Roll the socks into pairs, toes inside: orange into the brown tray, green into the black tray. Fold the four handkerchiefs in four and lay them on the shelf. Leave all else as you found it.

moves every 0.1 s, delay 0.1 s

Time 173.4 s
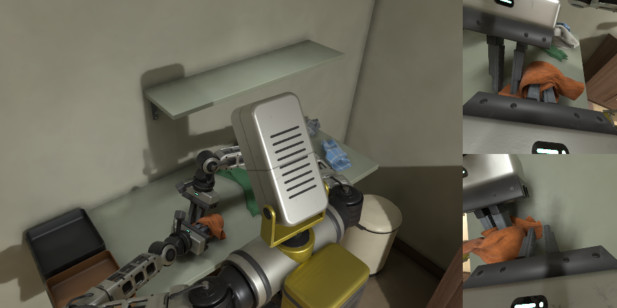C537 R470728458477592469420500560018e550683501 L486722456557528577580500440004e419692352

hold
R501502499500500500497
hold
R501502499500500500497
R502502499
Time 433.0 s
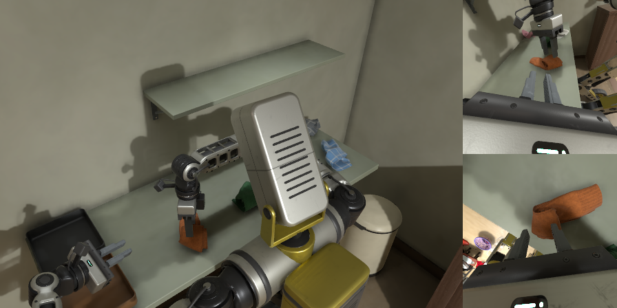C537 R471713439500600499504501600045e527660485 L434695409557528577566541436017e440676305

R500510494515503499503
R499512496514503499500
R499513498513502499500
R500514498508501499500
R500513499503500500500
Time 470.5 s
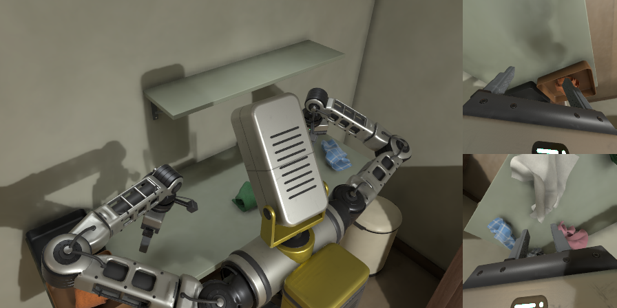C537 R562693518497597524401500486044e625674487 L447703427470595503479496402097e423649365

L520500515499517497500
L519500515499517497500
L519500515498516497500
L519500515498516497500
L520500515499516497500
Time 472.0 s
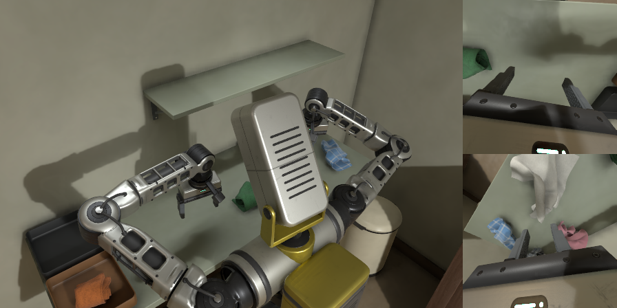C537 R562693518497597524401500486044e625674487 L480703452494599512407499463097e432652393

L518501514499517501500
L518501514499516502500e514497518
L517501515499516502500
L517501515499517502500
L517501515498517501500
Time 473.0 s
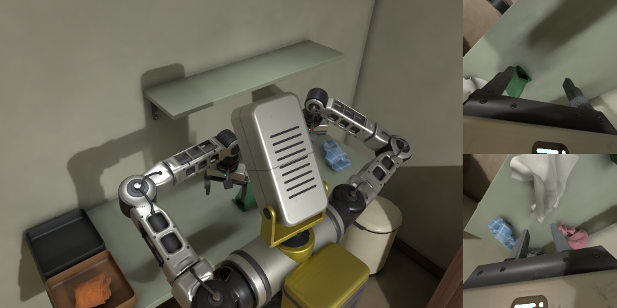C537 R562693518497597524401500486044e625674487 L498704469495599509403493524100e448654413

L516502516499516502500
L516502516499517502500
L516502516499517502500
L516502516499516502500
L515502516499516502500e521500510
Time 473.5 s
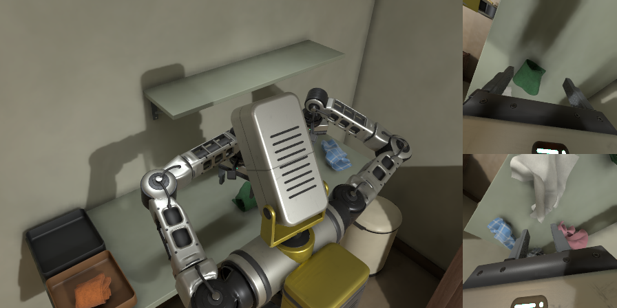C537 R562693518497597524401500486044e625674487 L506705478494599508416490553100e459656422

L515503516499517501500
L515503516499516501500
L512502513499513502500
L508501509499509501500
L504501505500505500500
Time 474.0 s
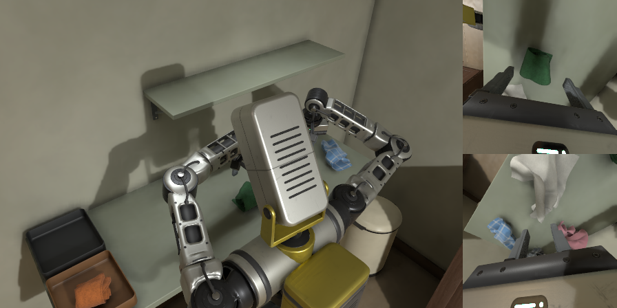C537 R562693518497597524401500486044e625674487 L513707485494600507434490575100e470658426

hold
hold
hold
L499504500500499500500
L499510499
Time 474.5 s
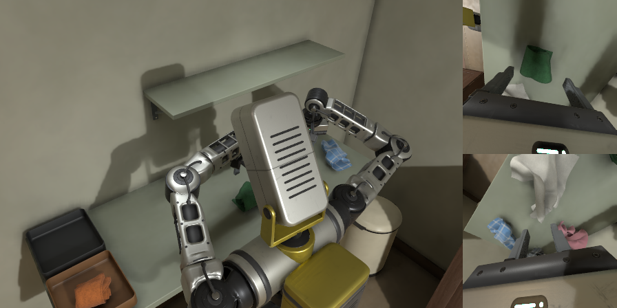C537 R562693518497597524401500486044e625674486 L513707486494600508434490575100e470658427

L499517499500498500500
L499520499500497501500
L499522499
L499522499500498500500
L498523499500497500500e498507501
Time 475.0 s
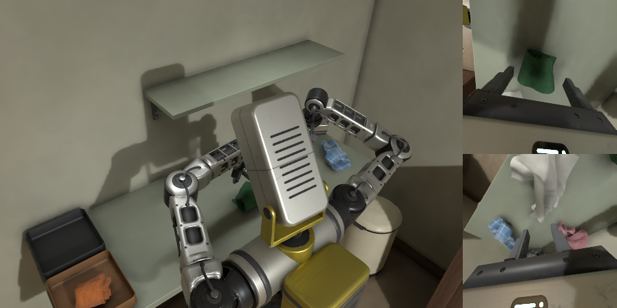C537 R562693518497597524401500486044e625674486 L513719485493599507431490572100e469664427

L498522499500497500500
L499517499
L499512500500499500500
L500506500
hold
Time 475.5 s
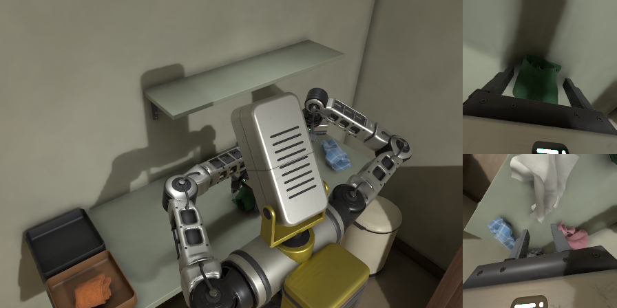C537 R562693518497597524401500486044e625674487 L512727485492599507429490570100e468667428

hold
L500500500500500500492
hold
hold
hold
L500499500500500500490
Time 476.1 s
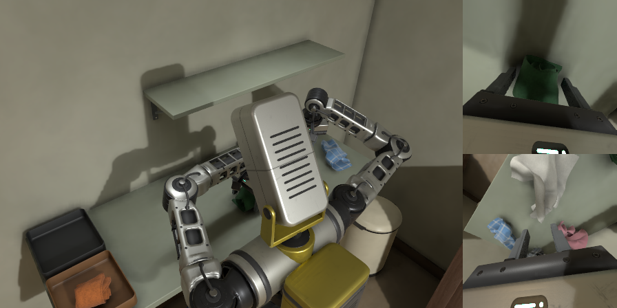C537 R562693518497597524401500486044e625674487 L512727485492599507429490570092e468667428

hold
L500499500500500500490
hold
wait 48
L501500500500500500490
hold
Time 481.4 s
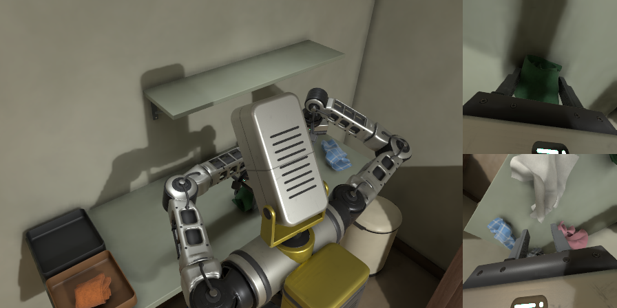C537 R562693518497597524401500486044e625674487 L512726485492599507429490570072e468667428

hold
L500500500500500500497
hold
hold
L500500500500500500492
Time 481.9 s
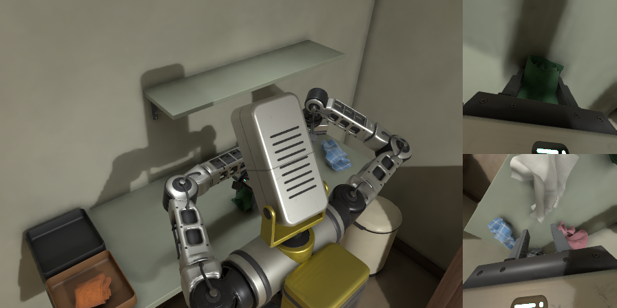C537 R562693518497597524401500486044e625674487 L513726485492599507429490570059e468667428

L500499499
L500499499500500500490
hold
hold
hold
L500500500500500500490
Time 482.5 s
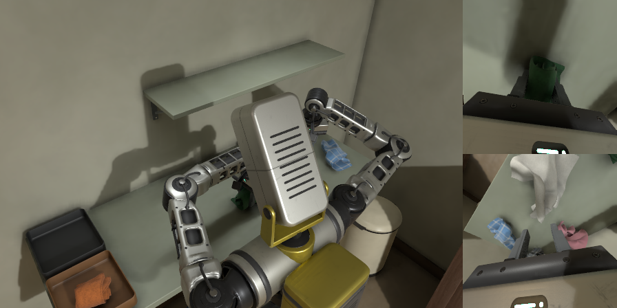C537 R562693518497597524401500486044e625674487 L513726484492599507429490570041e468667428

hold
L500500500500500500490
L500499500
L500499500500500500497
hold
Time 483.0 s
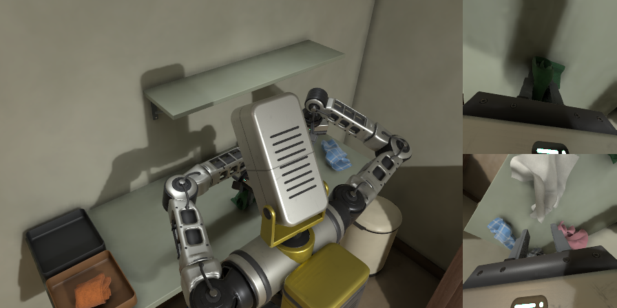C537 R562693518497597524401500486044e625674487 L513726484492599507429490570020e468667428

hold
hold
L501489499
L501477499
L502465499
L502459499
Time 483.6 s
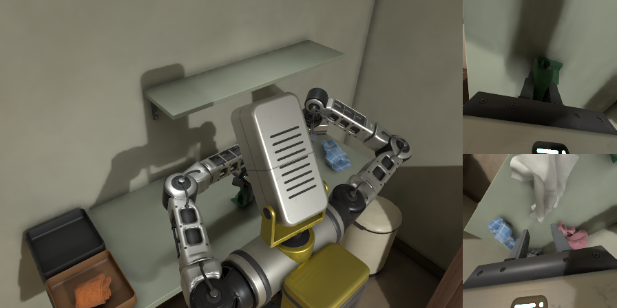C537 R562693518497597524401500486044e625674487 L513719484492599507429490570020e469662427

L501463498501500500500
L500471498e502483496
L495479497
L490485494500501500500
L482488488
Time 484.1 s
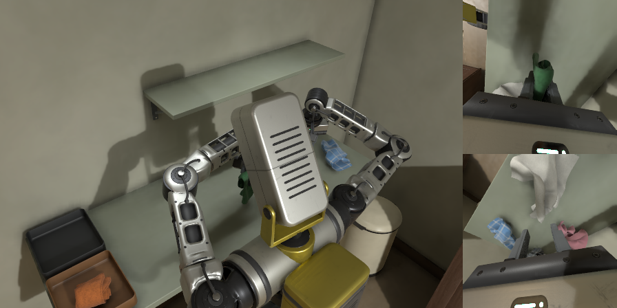C537 R562693518497597524401500486044e625674487 L512702483492599508429489570020e467655424

L475489483
L469490479501501501500
L464491477e464493477
L460491474e463494473
L458492472e463497470
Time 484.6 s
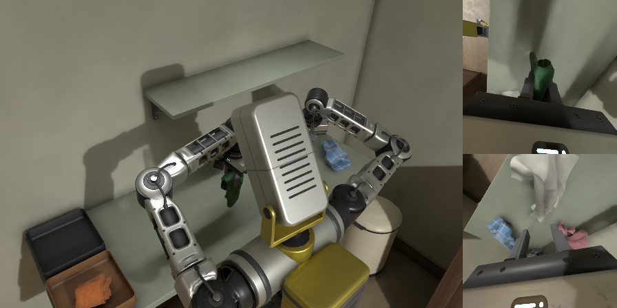C537 R562693518496597524401500486044e625674486 L496696472492599510431487571020e449651413

L457494472500501500500
L456495472500501501500
L456497473500501501500
L458498475
L461498477
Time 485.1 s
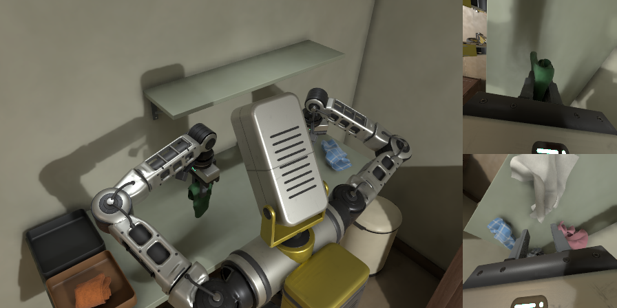C537 R562693518496597524401500486044e625674486 L472694456491599511432486572020e431654393

L464499480500501501500e482503467
L464500482501501502500
L463499484502500502500
L462500486502500502500
L460500488501501502500
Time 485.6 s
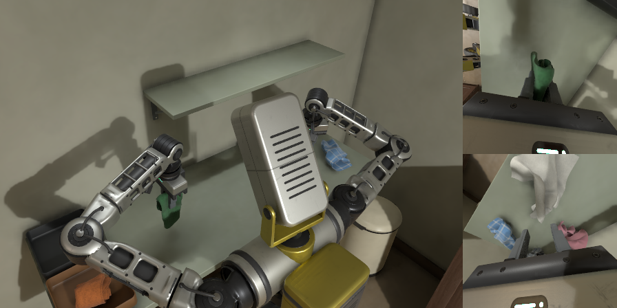C537 R562693518497597524401500486044e625674487 L451693445489599513433483572020e422657375

L460500489501501502500
L459500490502501502500
L458500492e496503478
L459500493502500502500e497503481
L459499494502500502500e497506483
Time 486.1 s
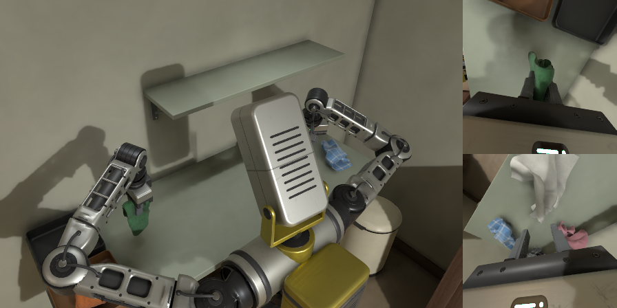C537 R562693518497597524401500486044e625674486 L426693439486598517435478572020e419661362

L459500495502501502500e498506487
L459500496502501502500e499504490
L460501497502500502500
L461501499502501502500
L462503500502502502500
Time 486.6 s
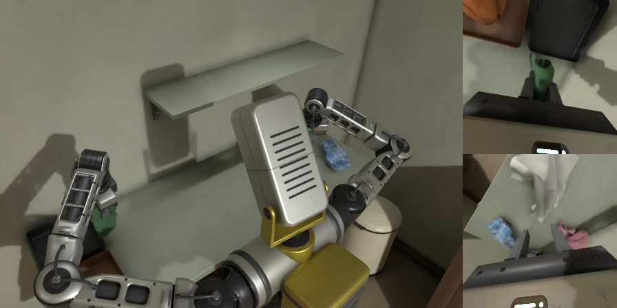C537 R562693518497597524401500486044e625674486 L406693437484597520436474572020e419664357

L461505502503502503500
L461508505503502503500
L460510507503502503500
L462511509
L469509508502501502500
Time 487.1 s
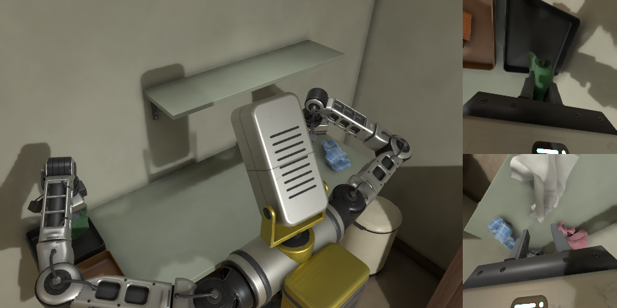C537 R562693518497597524401500486044e625674487 L382698439480595525440468574020e418667361

L479506506502501502500
R500500500 L489503503
hold
hold
hold
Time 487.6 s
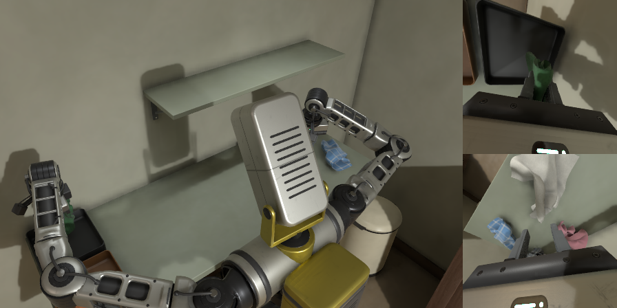C537 R562693518497597524401500486044e625674487 L376700440479594527441466574020e418668363

hold
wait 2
L498510502501500501500
L496520504e499505499
L495524504
L497522503501501501500
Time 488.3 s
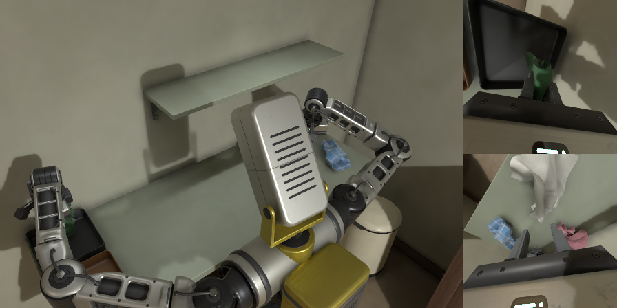C537 R562693518497597524401500486044e625674487 L374708442478594528442465573020e418670363

L502519497499501499500
L506514491496500497500
L509512489495500496500
L509512489494500495500
L508512489492500494500
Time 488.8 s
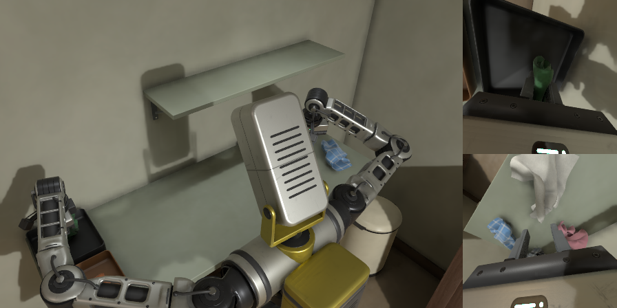C537 R562693518497597524401500486044e625674487 L377715438484596521440473576020e418673362

L507511491491500493500
L507510491490500493500
L507510492490500493500
L504509495490500492500
L501509498490500492500
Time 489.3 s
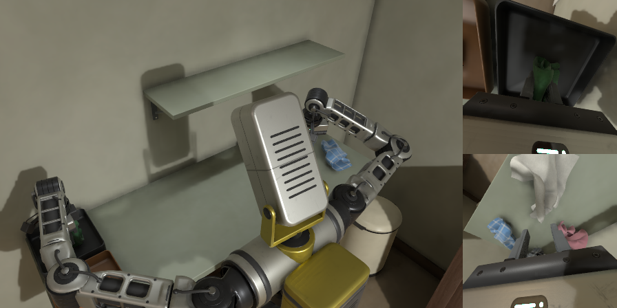C537 R562693518497597524401500486044e625674487 L381721433499600501438498578020e418673369

L501508499490500493500
L501507499491500493500
L501504500494500496500
hold
hold
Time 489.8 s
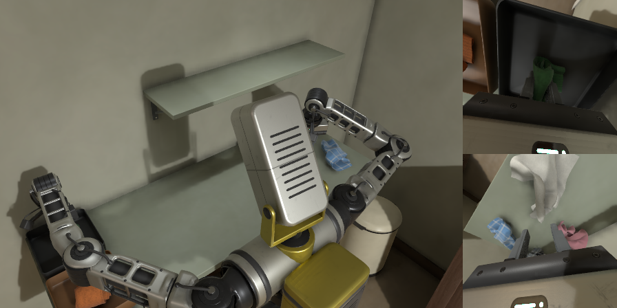C537 R562693518497597524401500486044e625674487 L381724433507599490438512578020e421674381

hold
L499500501501500500512
L498500501501500500522
hold
L500499501500500501511
L499499502501500501500
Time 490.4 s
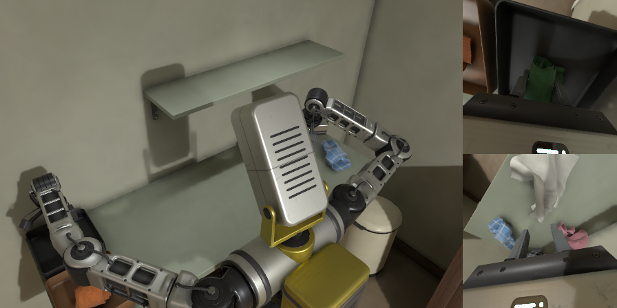C537 R562693518497597524401500486044e625674487 L381724433507599491438511578053e421674381

L499499501501500500511
L499500501
L499500502500500500511
L499499502501500501500
L499499501501500501510
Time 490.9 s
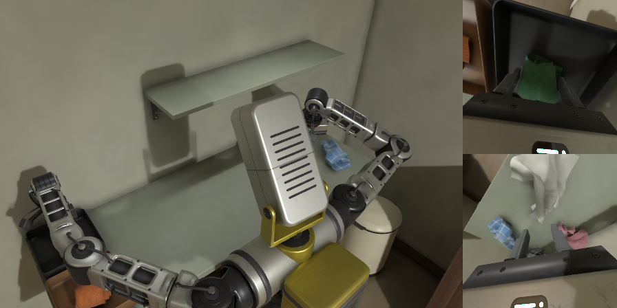C537 R562693518497597524401500486044e625674487 L380723434506600493438510578075e421674382

hold
L499500501500500500511
L499499502
L499499502501500501504
L499499501
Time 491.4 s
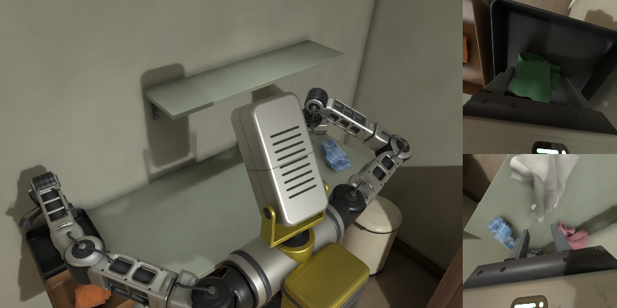C537 R562693518497597524401500486044e625674487 L380723435506600493438509578100e421674382

L499498499
L500491500502500501500
L501483500503500503500
L501477499504500504500e496489485
L500475499505500504500e497486484
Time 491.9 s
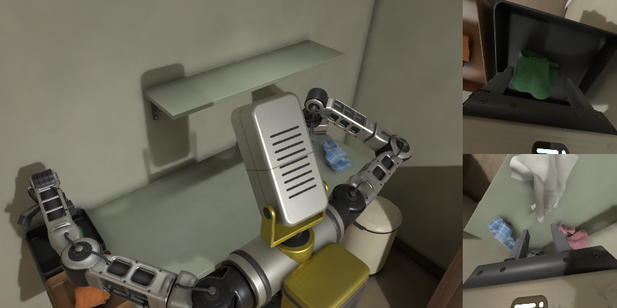C537 R562693518497597524401500486044e625674487 L380716435501600498438502578100e420671377

L500474499506500504500
L501474499506500504500
L500473500506500504500
L500474500505500504500
L500484500503500502500
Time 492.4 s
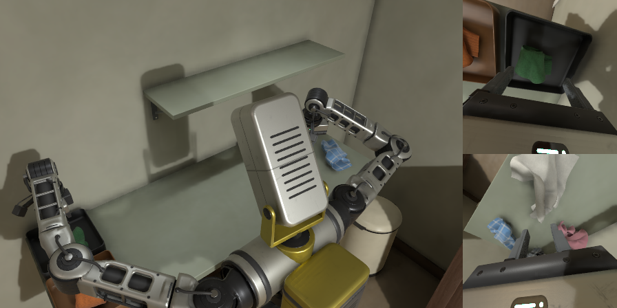C537 R562693518497597524401500486044e625674487 L380703435493599508438490578100e419665369

L500495500
hold
hold
hold
R501501499499501500500 L511500498500501500497
R502502498499503500500 L523500496500501499500
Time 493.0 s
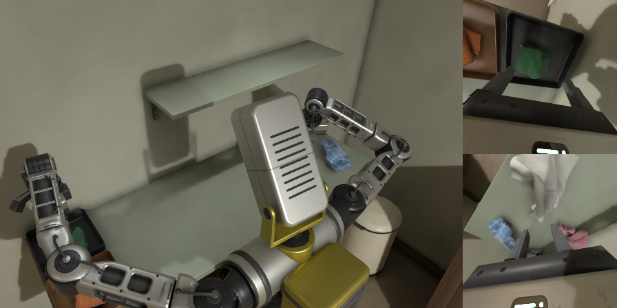C537 R562693518497597524401500486044e625674487 L380700434493599510439488578100e419665367

R503503497499505500500 L534500494501501498493
R503505497498506501500 L542500494501501497486
R504505496498506501500 L547500494500501497500e499500481
R504505496498506500500 L548500496500501497493
R504505497498506500500 L547500499501501496500
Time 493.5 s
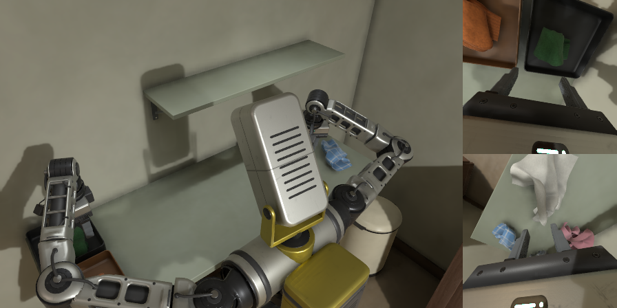C537 R564695516498598521400499497044e627674485 L405700432496599511440489579076e418666357

R504504497498506501500 L545501501501501496494
R504504496498506501500 L544501504500501496500
R504505496498506500500 L544500507500501497497
R504505497498506500500 L544500509500502497500e501495511
R504504496498507501500 L543500510500503497497
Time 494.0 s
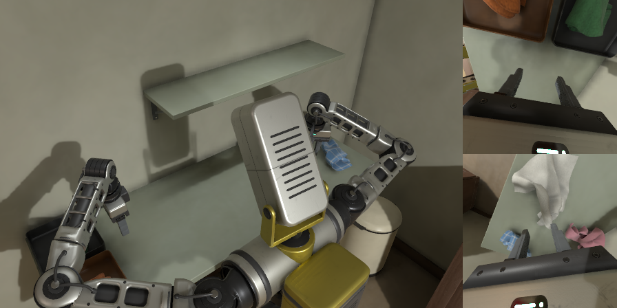C537 R566698514500598518400498508044e628675484 L427701434502599512441491580067e418666359

R503505496498507501500 L543501512499502497500
R503505496498506500500 L544502513499502497497
R504505497498506500500 L544501514499502497500
R504504497498506501500 L544501515500502497497e506494527
R504504496498506501500 L544502517500503498500e508493529
